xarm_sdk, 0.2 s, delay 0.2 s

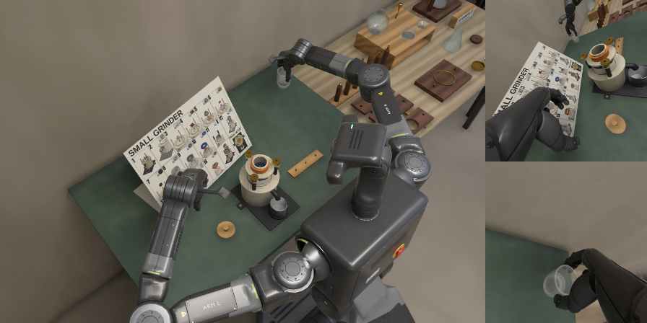R 710 -424 869, 0 0 -100, 90 -44 0, 53, tips 15 13 124, 24 81 125, 6 80 125, -10 40 64, -21 40 58. L 409 221 1002, 0 0 -100, -71 71 0, 66, tips 15 -6 125, 24 -87 125, 6 -87 126, -10 -40 66, -21 -39 60. Base. Camera -160 529 2078, 44 -37 -82, -65 -76 -1
right.set_servo_cartesian([710.3, -423.8, 868.7, 179.9, 0.2, 63.8])
right.set_gripper_position(466)
right.move_thumb(14.7, 12.7, 124.1)
right.move_index(23.5, 80.7, 125.4)
right.move_middle(6.0, 79.8, 125.2)
right.move_ring(-9.9, 40.1, 63.6)
right.move_little(-20.9, 39.6, 57.5)
left.set_servo_cartesian([408.5, 220.6, 1002.3, 179.9, 0.1, -135.1])
left.set_gripper_position(583)
left.move_thumb(14.9, -6.2, 124.5)
left.move_index(23.9, -87.2, 125.4)
left.move_middle(5.9, -86.9, 125.6)
left.move_ring(-9.9, -40.3, 66.0)
left.move_little(-21.4, -39.3, 59.6)
base.move(0.0, 0.0, 0.0)

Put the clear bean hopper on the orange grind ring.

right.set_servo_cartesian([693.4, -400.7, 894.0, 179.9, 0.1, 63.8])
right.set_gripper_position(330)
right.move_thumb(15.7, 24.7, 123.1)
right.move_index(22.9, 74.4, 125.1)
right.move_middle(6.0, 72.8, 124.2)
right.move_ring(-9.9, 40.0, 59.9)
right.move_little(-20.9, 39.5, 54.8)
left.set_servo_cartesian([408.5, 220.5, 1002.3, 179.9, -0.1, -135.0])
left.set_gripper_position(587)
left.move_thumb(14.5, -5.6, 124.5)
left.move_index(23.9, -87.7, 125.4)
left.move_middle(5.8, -87.0, 125.6)
left.move_ring(-9.9, -40.4, 65.8)
left.move_little(-20.9, -39.3, 59.0)
base.move(0.1, 0.0, 0.0)
